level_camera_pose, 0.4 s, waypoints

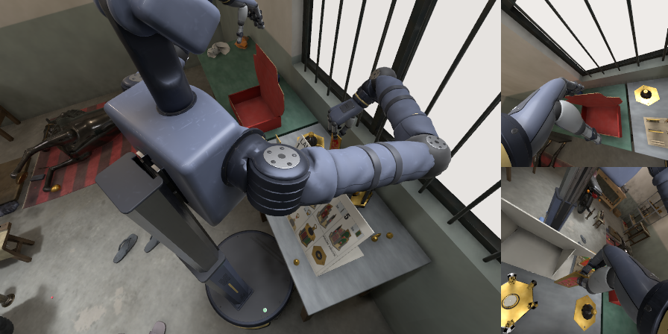R 221 649 595, -6 100 0, -98 -6 -20, 0, tips 15 37 124, 17 50 125, 6 45 63, -10 42 56, -22 42 51. L -53 382 879, 0 100 0, -67 0 -74, 96, tips 15 12 123, 21 -106 124, 4 -106 125, -13 -107 122, -28 -104 102. Base. Camera 1733, -11 79 60, 99 14 0
R555662399494600500402494480000t500500500i500500500m500500500r500500500l500500500 L487596470500600500433500426096t500500500i500500500m500500500r500500500l500500500 B500500500

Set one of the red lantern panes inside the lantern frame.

R564665376494600500402494480000t501512496i502489496r500499501 L487595470500600500433500426096
